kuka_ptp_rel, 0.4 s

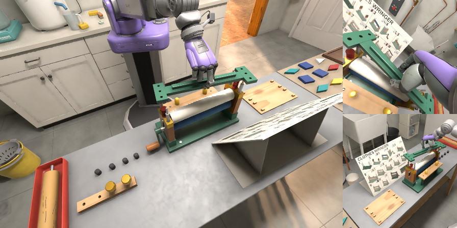R joints -32 100 43 -6 -64 10, 581 335 261, -1 0 -100, 92 40 -1, 29, tips 21 24 123, 16 68 123, 6 67 122, -8 28 64, -17 31 56. Torso joints 654. Base. Camera 991 240 586, -65 -4 -76, 2 100 -7

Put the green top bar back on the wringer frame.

PTP_REL {A1 -0.20, A2 0.06, A3 2.9, A4 -1.34, A5 -0.36, A6 0.88}
GRIP(13.7)
SET_thumb({thumb_x -2.6, thumb_y 0.3, thumb_z -0.1})
SET_index({index_x -0.1, index_y 1.4, index_z 0.1})
SET_middle({middle_x -0.7, middle_y 1.1, middle_z 0.8})
